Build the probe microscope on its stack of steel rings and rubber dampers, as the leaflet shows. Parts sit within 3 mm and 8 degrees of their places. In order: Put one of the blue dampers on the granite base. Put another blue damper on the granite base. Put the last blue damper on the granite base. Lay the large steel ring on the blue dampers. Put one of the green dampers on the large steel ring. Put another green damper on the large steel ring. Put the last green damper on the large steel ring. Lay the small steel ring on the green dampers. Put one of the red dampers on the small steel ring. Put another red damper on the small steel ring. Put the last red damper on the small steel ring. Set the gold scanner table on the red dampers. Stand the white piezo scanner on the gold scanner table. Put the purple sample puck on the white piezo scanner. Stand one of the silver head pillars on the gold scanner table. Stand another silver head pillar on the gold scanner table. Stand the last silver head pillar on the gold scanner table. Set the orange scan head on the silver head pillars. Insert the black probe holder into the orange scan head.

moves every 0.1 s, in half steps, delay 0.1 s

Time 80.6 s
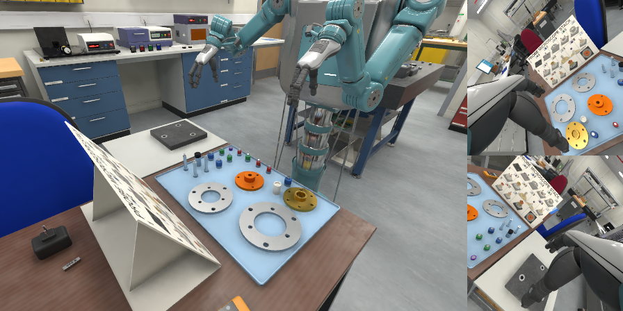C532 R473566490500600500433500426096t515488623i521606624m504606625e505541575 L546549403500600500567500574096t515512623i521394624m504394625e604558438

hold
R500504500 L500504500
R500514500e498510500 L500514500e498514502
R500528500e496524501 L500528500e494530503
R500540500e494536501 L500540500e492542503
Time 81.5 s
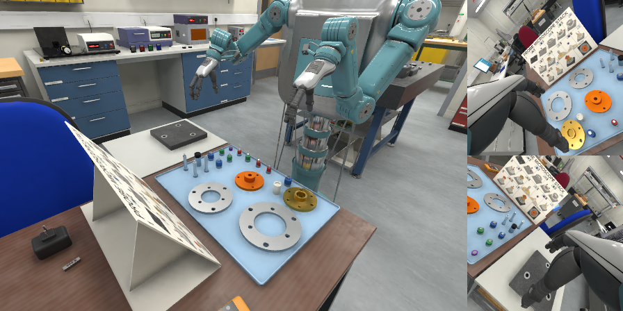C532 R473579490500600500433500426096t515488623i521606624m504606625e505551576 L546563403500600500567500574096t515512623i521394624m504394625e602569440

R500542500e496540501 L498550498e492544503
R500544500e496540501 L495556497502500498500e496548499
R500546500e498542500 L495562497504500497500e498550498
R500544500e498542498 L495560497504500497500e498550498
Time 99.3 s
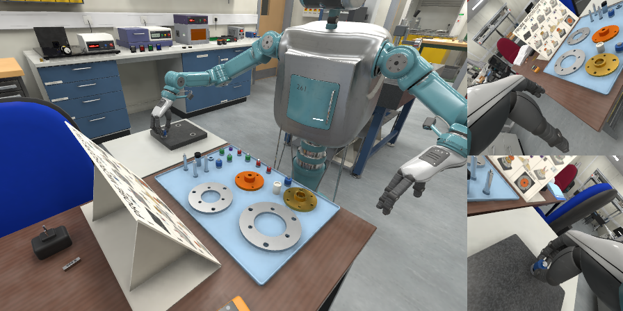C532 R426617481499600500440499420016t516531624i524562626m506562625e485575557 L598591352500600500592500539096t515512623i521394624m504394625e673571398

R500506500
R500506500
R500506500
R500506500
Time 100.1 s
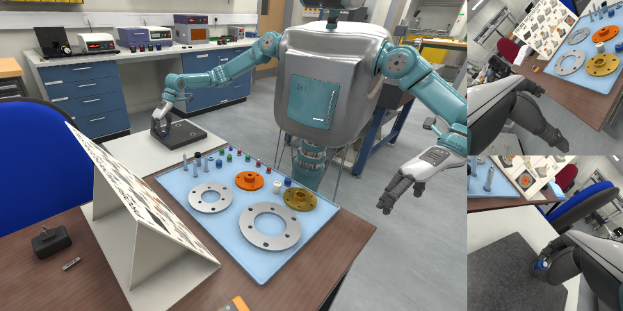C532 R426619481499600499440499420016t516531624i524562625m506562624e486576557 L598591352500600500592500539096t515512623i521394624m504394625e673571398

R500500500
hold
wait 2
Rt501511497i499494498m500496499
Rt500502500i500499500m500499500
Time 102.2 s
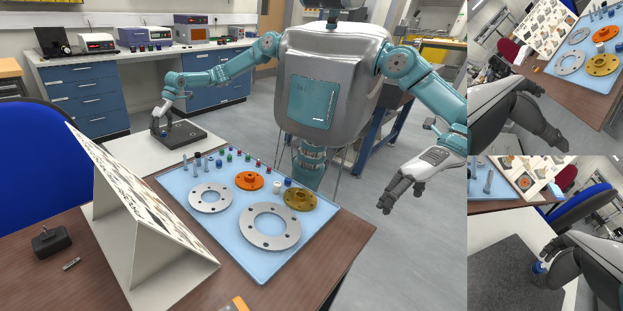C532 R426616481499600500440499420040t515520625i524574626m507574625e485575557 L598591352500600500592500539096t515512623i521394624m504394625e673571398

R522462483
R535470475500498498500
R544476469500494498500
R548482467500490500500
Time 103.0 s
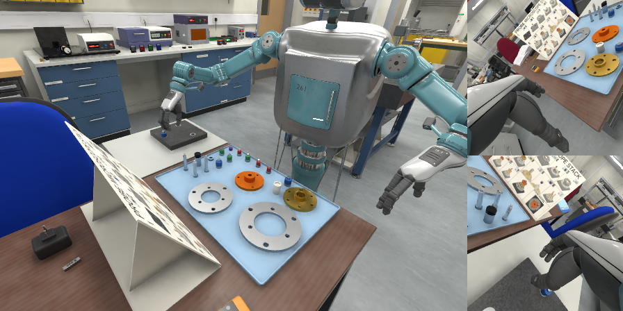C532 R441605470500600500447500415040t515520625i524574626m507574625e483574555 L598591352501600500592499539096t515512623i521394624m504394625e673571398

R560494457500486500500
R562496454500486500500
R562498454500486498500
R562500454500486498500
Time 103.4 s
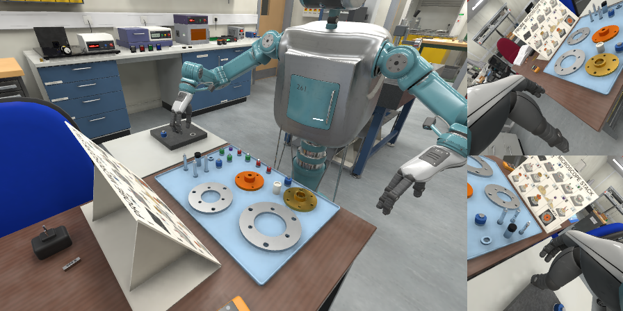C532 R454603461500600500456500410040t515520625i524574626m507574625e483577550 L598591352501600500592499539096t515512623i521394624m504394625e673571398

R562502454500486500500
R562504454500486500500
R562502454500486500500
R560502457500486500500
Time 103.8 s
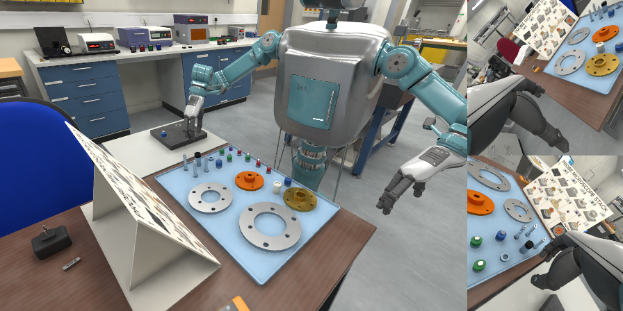C532 R467604452500600500465500406040t515520625i524574626m507574625e484581542 L598591352501600500592499539096t515512623i521394624m504394625e673571398

R558502455500486500500
R556506457500486498500
R552506456500488498500
R546512459500488500500
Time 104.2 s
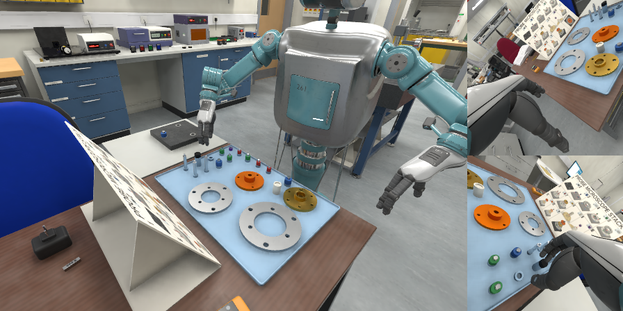C532 R479604442500600500474500403040t515520625i524574626m507574625e486584533 L598591352501600500592499539096t515512623i521394624m504394625e673571398

R539520462500490500500
R530530469500492500500
R519538477
R510542486
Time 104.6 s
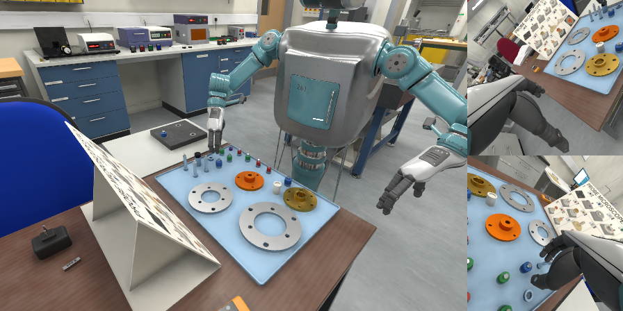C532 R487608434500600500482501402040t515520625i524574626m507574625e488587525 L598591352501600500592499539096t515512623i521394624m504394625e673571398

R505540495
R502532500
R500518500
R500506500
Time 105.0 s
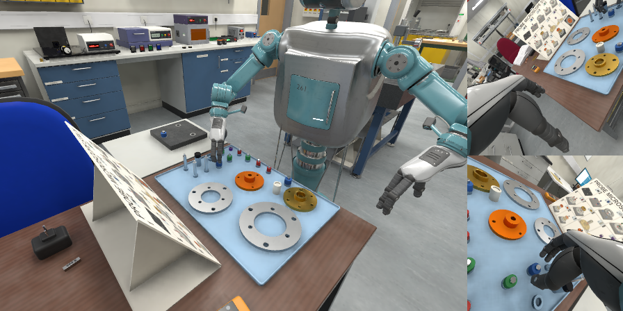C532 R489616433500600500482500402040t515520625i524574626m507574625e491589525 L598591352500600500592500539096t515512623i521394624m504394625e673571398

hold
hold
R498504500
R498510498
R498516498
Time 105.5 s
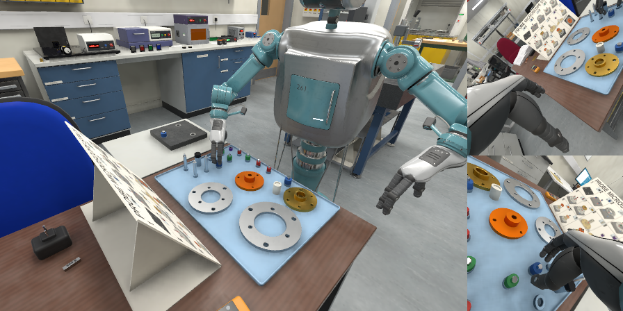C532 R489617433500600500482500402040t515520625i524574626m507574625e491590526 L598591352500600500592500539096t515512623i521394624m504394625e673571398

R500518498
R500516500
R502514500
hold
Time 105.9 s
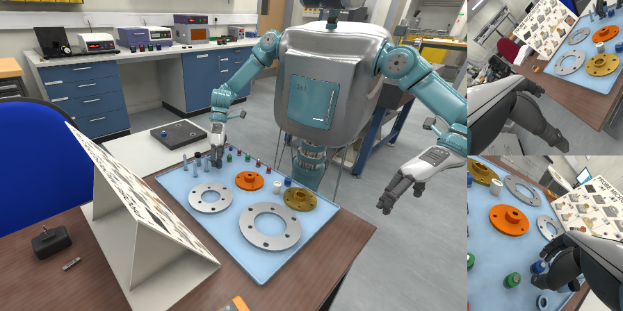C532 R489621432500600500482500402040t515520625i524574626m507574625e492590526 L598591352500600500592500539096t515512623i521394624m504394625e673571398

hold
hold
Rt500506500i500494500m500495501
hold
Ri500493500m500495500
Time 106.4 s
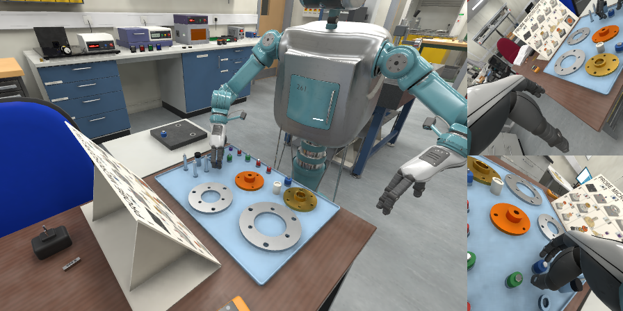C532 R489622432500600500482500402038t515520625i524574626m507573625e492591526 L598591352500600500592500539096t515512623i521394624m504394625e673571398

Rt500505500i500493500m500494500
Rt500504500i500493500m500494500
Rt500504500i500493500m500494500
Rt500505500i500493500m500494500
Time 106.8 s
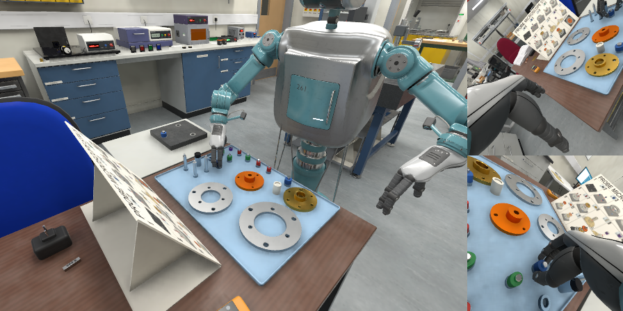C532 R489622432500600500482500402023t516527625i524564626m507565626e492591526 L598591352500600500592500539096t515512623i521394624m504394625e673571398

Rt499502500i500498500m500494500
Rt500504499i499496499m500497499
R500502500t501511496i499493497m499495497
Rt501517494i498491496m499493495
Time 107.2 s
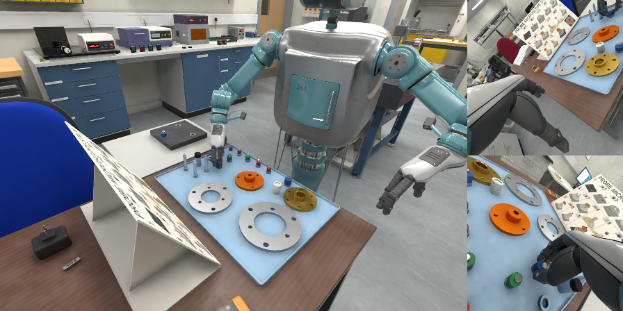C532 R489622432500600500482500402018t515528625i524561626m507562627e492591526 L598591352500600500592500539096t515512623i521394624m504394625e673571398

Rt501513496i499493497m499494497
Rt501514497i499492498m500493498
R498496500i499492498m500493498
R498484500t501514496
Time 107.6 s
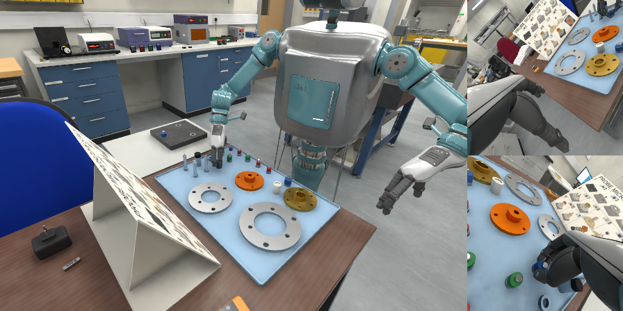C532 R489622432500600500482500402016t516530624i524560625m506561625e493591526 L598591352500600500592500539096t515512623i521394624m504394625e673571398

R498470500t501515496m500493497
R500458502t501515495i498492497
R499454504t501516495i498491497m500492496
R498454510
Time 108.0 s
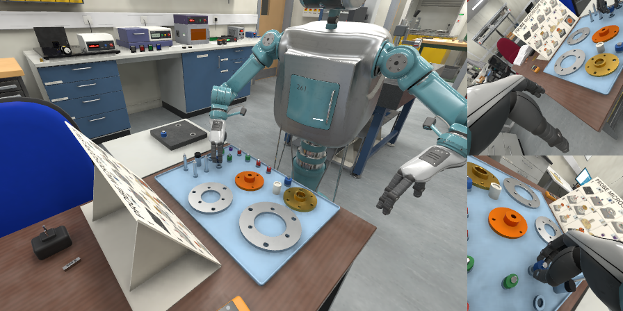C532 R489617432500600500482500402016t516530624i525560626m507561626e491589525 L598591352500600500592500539096t515512623i521394624m504394625e673571398

R497458521
R489468532500504500500m499492497
R478478544500506498500
R469486551500508500500
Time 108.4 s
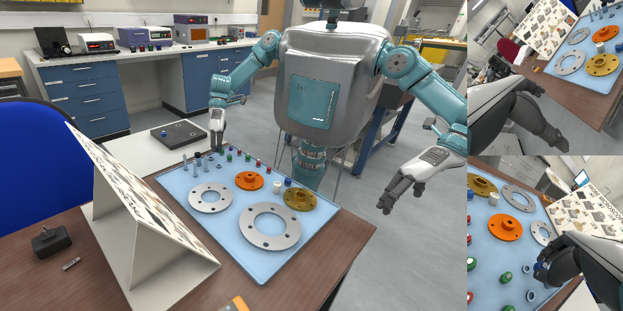C532 R488608436500600500481500402016t516530624i525560626m507561625e488587527 L598591352500600500592500539096t515512623i521394624m504394625e673571398

R464490556500512500500
R460492559502514500500
R459492561502514500500
R459494563500514500500t502518495i498491497
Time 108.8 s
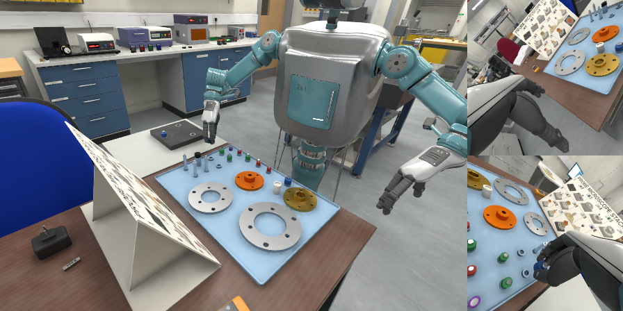C532 R480605448501600500473500404016t515530624i525560626m506561626e486584539 L598591352500600500592500539096t515512623i521394624m504394625e673571398

R459496565500514500500
R457500565500514500500t502518494i498490497m500491496
R457500563502514500500
R457500563502516500500t502519494
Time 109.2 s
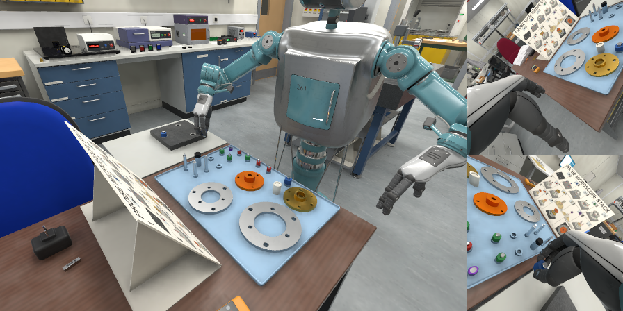C532 R472605461500600500464500407016t516530624i525560626m506561626e486579553 L598591352500600500592500539096t515512623i521394624m504394625e673571398

R457498563500516500500
R457498563500514500500
R457498565500514502500e514466554
R457500563502516502500
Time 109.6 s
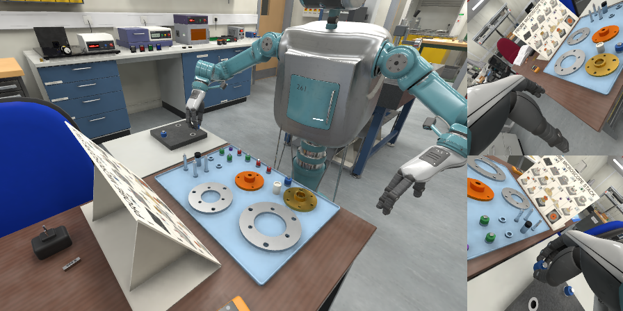C532 R462604475501600500454500411015t516530624i525560626m507561626e487571566 L598591352500600500592500539096t515512623i521394624m504394625e673571398

R457504561502516500500
R454504559500514500500
R456502559500514500500
R458504557500514500500
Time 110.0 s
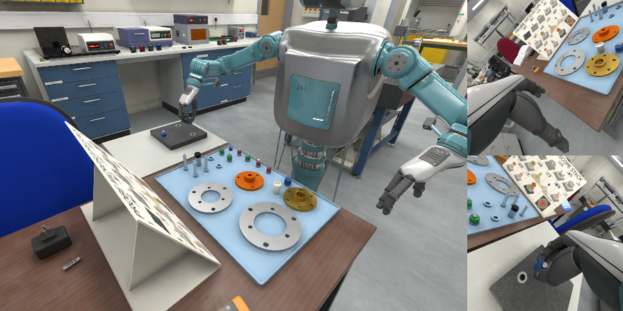C532 R453605488501600500444500417015t516530624i525560626m507561626e491566575 L598591352500600500592500539096t515512623i521394624m504394625e673572398

R460506555502512500500
R461506552502512502500
R463506548500512502500
R464510544500510500500
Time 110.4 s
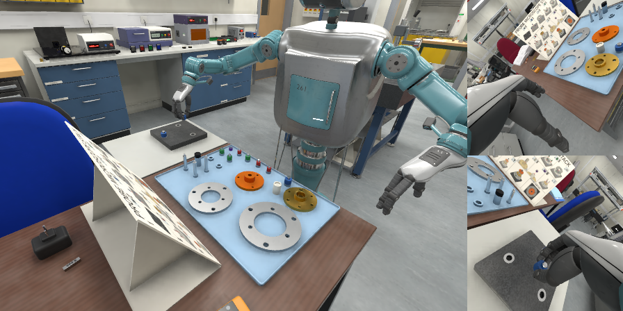C532 R445605499500600500437500422015t516530624i525560626m507561626e496566580 L598591352500600500592500539096t515512623i521394624m504394625e673571398

R466512542502508500500
R473520534
R480528525
R485532518
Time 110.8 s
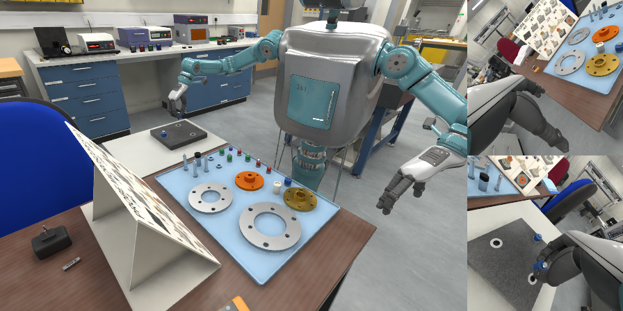C532 R438608508500600500433501426015t516530624i525560626m507561626e499568581 L598591352500600500592500539096t515512623i521394624m504394625e673571398

R488530514
R493520509
hold
hold
